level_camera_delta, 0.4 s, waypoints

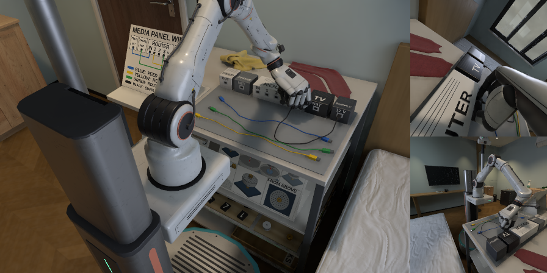R 306 768 1053, 3 100 -4, 76 -4 -65, 0, tips 24 51 154, 26 80 157, 9 64 90, -14 61 80, -31 60 73. Base. Camera 797, -5 65 76, 100 8 0

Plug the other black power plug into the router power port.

R498500498500500499501t501508497i502491496m500500500r500500499l501500500 B500500500
